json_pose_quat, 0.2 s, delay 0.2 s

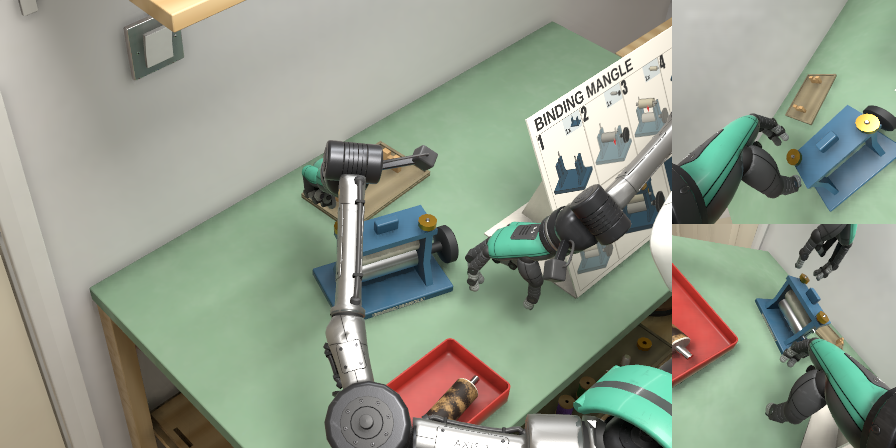R 429 13 886, 0 1 -100, 96 29 0, 67, tips 15 6 124, 24 88 126, 6 88 125, -10 40 66, -21 39 60. L 636 143 975, 0 1 -100, -87 50 0, 56, tips 15 -11 125, 24 -82 125, 6 -82 125, -10 -41 66, -21 -39 60. Base. Camera -108 850 1967, 52 -49 -70, -68 -74 1
{"right": {"position": [0.429, 0.013, 0.886], "rotation": [0.002, -0.598, -0.802, -0.003], "gripper": 0.067, "thumb": [0.015, 0.006, 0.124], "index": [0.024, 0.088, 0.126], "middle": [0.006, 0.088, 0.125], "ring": [-0.010, 0.040, 0.066], "little": [-0.021, 0.039, 0.060]}, "left": {"position": [0.636, 0.143, 0.975], "rotation": [0.003, -0.500, 0.866, 0.002], "gripper": 0.056, "thumb": [0.015, -0.011, 0.125], "index": [0.024, -0.082, 0.125], "middle": [0.006, -0.082, 0.125], "ring": [-0.010, -0.041, 0.066], "little": [-0.021, -0.039, 0.060]}, "base": [0.000, 0.000, 0.000]}

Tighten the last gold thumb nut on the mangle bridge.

{"right": {"position": [0.423, 0.007, 0.891], "rotation": [0.002, -0.601, -0.799, -0.003], "gripper": 0.076, "thumb": [0.015, 0.000, 0.124], "index": [0.024, 0.093, 0.126], "middle": [0.007, 0.093, 0.125]}, "left": {"position": [0.632, 0.172, 0.993], "gripper": 0.072, "thumb": [0.015, -0.001, 0.125], "index": [0.024, -0.092, 0.125], "middle": [0.006, -0.092, 0.125], "little": [-0.021, -0.040, 0.059]}}
